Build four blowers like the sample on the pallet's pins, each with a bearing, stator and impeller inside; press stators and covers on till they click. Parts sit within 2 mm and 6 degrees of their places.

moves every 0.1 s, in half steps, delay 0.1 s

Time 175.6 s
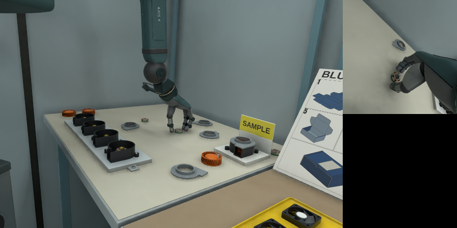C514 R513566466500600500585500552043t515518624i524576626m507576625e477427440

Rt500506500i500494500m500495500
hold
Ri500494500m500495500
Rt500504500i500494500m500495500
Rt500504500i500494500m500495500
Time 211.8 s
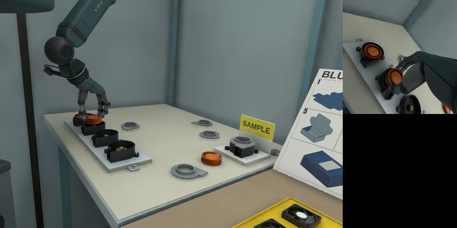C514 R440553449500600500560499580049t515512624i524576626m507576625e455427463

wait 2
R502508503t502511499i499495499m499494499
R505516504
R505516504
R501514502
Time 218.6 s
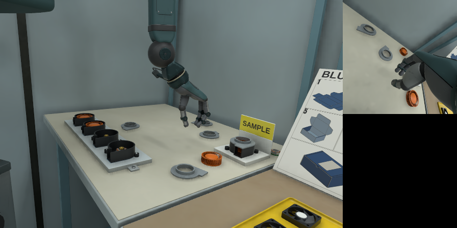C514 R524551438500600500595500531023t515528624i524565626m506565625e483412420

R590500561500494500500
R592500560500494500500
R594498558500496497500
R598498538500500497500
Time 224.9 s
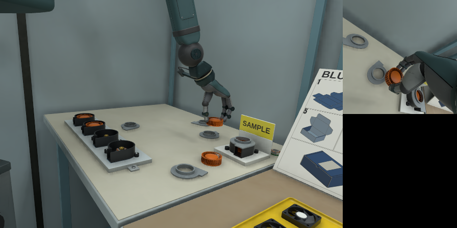C514 R540550449501600501594499534049t515514624i524579626m507578625e483416424

R414500441498506501500
R414500441498506501500
R412500443498506501500
R414500441498508501500
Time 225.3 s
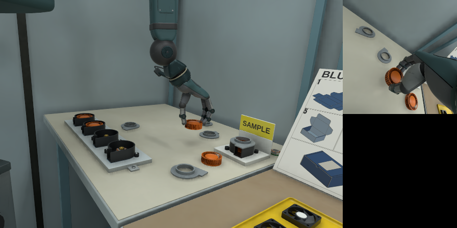C514 R521550436501600500595499530049t515514624i524579626m507578625e482410420

R414500441500510503500
R414500441501510502500
R414500441500510500500
R414502441498510501500
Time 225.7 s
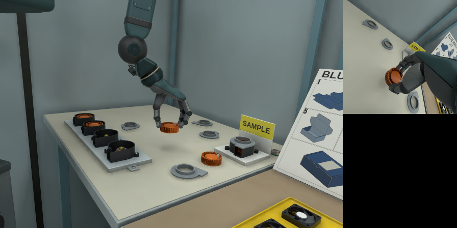C514 R501550423500600501597499523049t515514624i524579626m507578625e484410415

R412502440498512501500
R414502441500514500500
R424510449500514500500
R437516457498512501500
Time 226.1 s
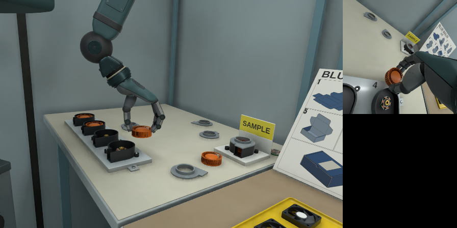C514 R482550411501600500599499514049t515514624i524579626m507578625e487415407

R456518470498510501500
R474514481500506500500
R489508491500504500500
hold
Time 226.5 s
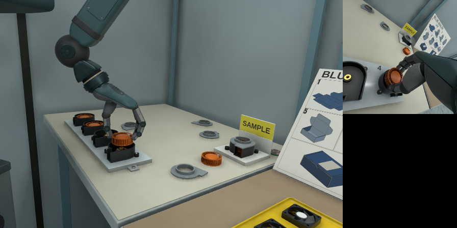C514 R472553404501600500600499507049t515514624i524579626m507578625e489425401

hold
hold
hold
R502508499
R503516498
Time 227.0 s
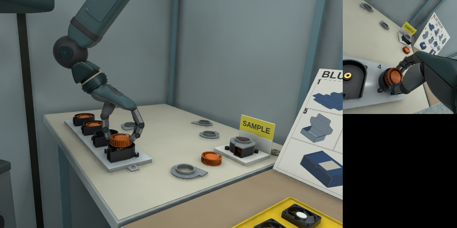C514 R472553404501600500600499506049t515514624i524579626m507578625e489425401

R503516498
R502512499
hold
hold
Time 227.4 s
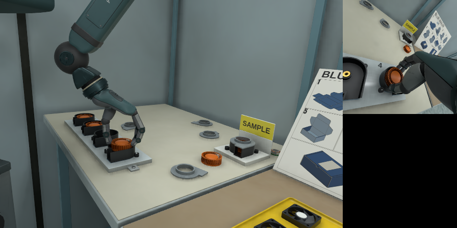C514 R472557403501600500600499506049t515514624i524579626m507578625e489428400

hold
Rt500508499i500496499m500496499
Rt500503500i500499500m500499500
Rt500499500i500501500m500501500
Rt500497500i500503500m500503500
Rt500496500i500504500m500504500
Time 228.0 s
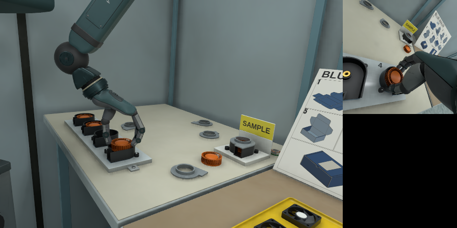C514 R472557403501600500600499506051t515513624i524579626m507578626e489428400

hold
Rt500499500
Rm500502500
hold
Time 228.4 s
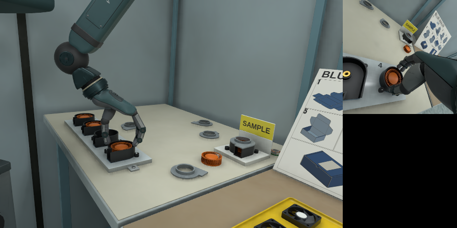C514 R472557403501600500600499506058t515510624i524583626m507582625e489428400

Rm500501500
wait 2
R500484500t500512500i500489500m500488500
R506468501
R530458508500498503500t500512500i500487500m500487500
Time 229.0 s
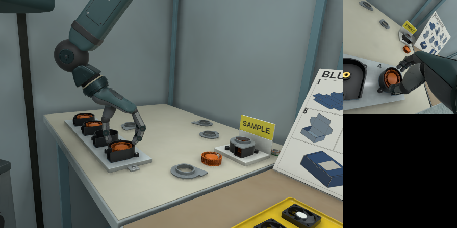C514 R473554403500600500600500506047t515516625i524577626m507577626e489427400

R556454516501496504500t500510500i500486500m500487500
R577452521499494506500t500510500i500486500m500487500
R589450525499494506500t500510500i500492500m500492500
R595450526499494506500t500510499i500494499m500494499
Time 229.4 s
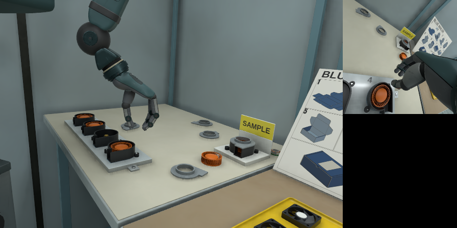C514 R486544407497600500599503510017t515529625i524561626m507561626e486409402

R593450527499496506500t501508498i499493498m499495498
R594450528499496506500t500503500i500498500m500498500
R596450527499496506500t501508497i499495498m500496498
R595450526499496506500t502520492i498490496m499490495
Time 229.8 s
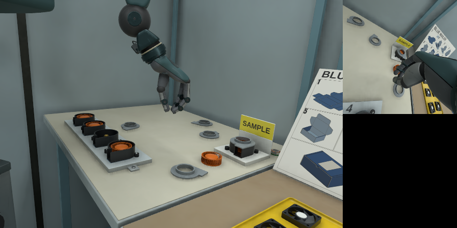C514 R506534413493600499599507513004t516537624i524555625m506556625e478392405

R593450527499498506500t500501500i500499500m500499500
R593450527499498506500t500506498i499497499m500498499
R595450526499498506500t499494503i500504501m501505503
R593450527499498506500
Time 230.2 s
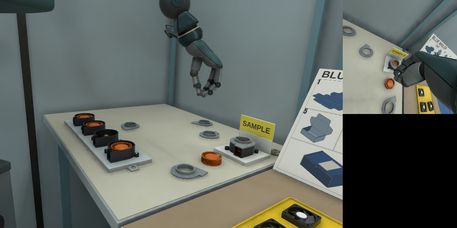C514 R527523418488599498598512515000t516543622i523553624m506552623e474385406

R594452528499498506500m500504502
R594452528499498506500
R595452526499498506500
R594452524499498506500
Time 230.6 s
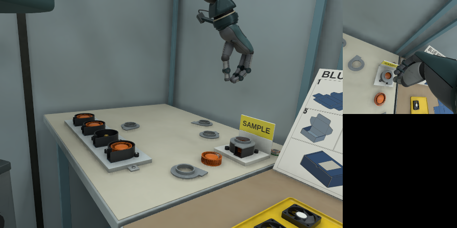C514 R547512424483599497597517517004t515538624i523556625m506556625e474386407

R593450527498498504500
R593450527500498503500
R592452525498498504500
R585458523499498506500
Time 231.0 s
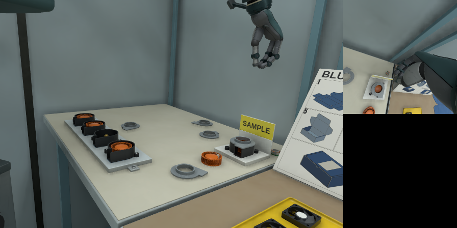C514 R568501430479598496596521518004t515538624i523557625m506557625e478394409

R574464521
R552472517500500500500
R530482511500500500500
R512492503
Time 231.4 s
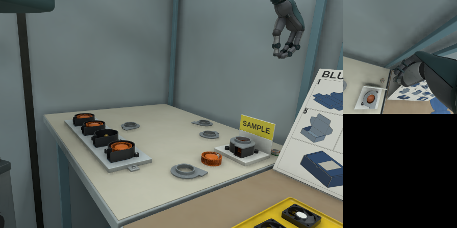C514 R581494434476597495595524519004t515538624i523557625m506557626e484408411

hold
hold
hold
R500502500
R500510500e500512500
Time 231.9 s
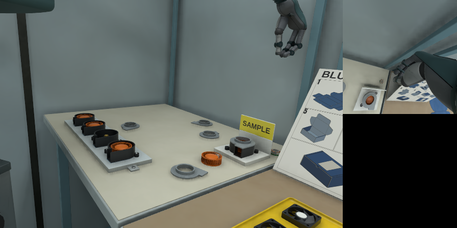C514 R582494434476597495595524519004t515538624i523557625m506557626e485410411

R500524500e500526500
R500536500e500538500
R500544500e500544500
R500554500e501550502
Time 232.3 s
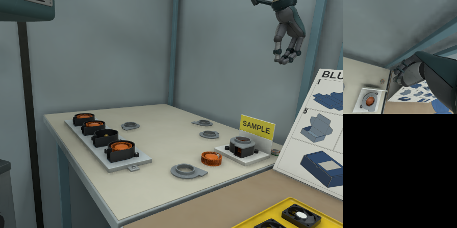C514 R582500434476597495595524519004t515538624i523557625m506557626e485415411

R500554500e503550500
R500546500e500544500
R500542500e500542500
R500540500e500540500
